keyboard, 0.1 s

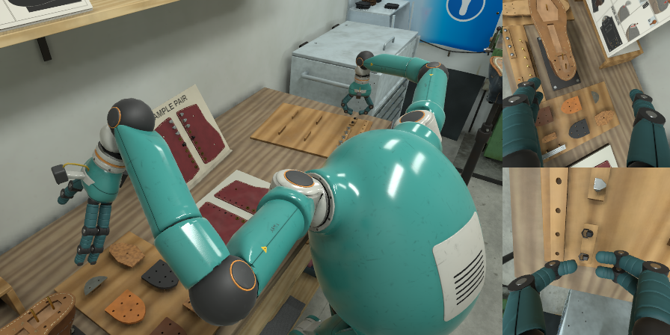R 446 748 1432, 0 100 -1, -97 0 25, 24, tips 0 -21 130, 12 20 131, -12 20 131. L -319 482 489, -54 82 -18, -55 -19 81, 126, tips 0 75 145, 12 -74 147, -12 -74 147. Base. Camera 1611, 0 58 81, 100 0 0

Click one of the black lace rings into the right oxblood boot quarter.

R> f2 x1
